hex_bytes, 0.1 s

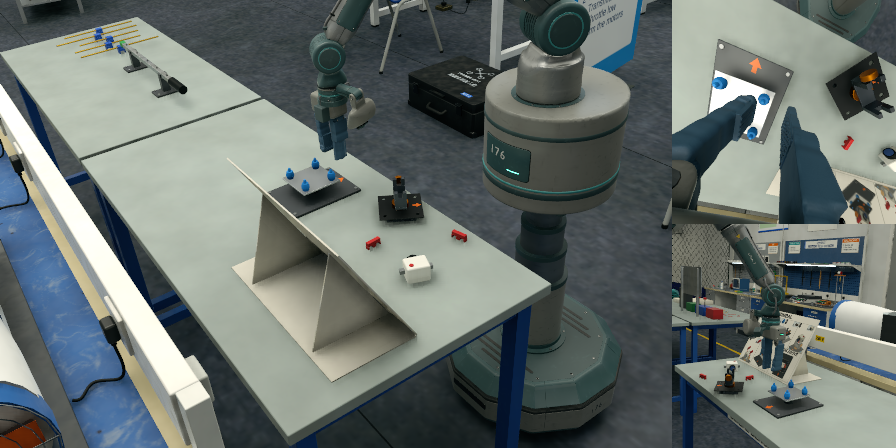R -63 785 1447, 2 100 -2, 62 -3 -78, 35. Base. Camera 915, -5 56 82, 100 9 0

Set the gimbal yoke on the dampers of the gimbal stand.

82989C7E28057FF7459BD800800800
